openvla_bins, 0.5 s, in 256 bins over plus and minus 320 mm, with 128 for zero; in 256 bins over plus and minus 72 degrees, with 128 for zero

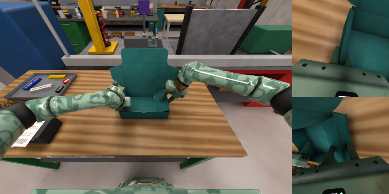R 108 18 555, -41 60 69, 91 29 30, 41. L -134 46 587, -2 21 98, 100 2 2, 11. Base. Head 0 48. Camera 496, 0 -67 -75

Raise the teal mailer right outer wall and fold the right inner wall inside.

130 131 131 131 155 105 51 128 128 128 128 128 128 22 128 128 128 128 128
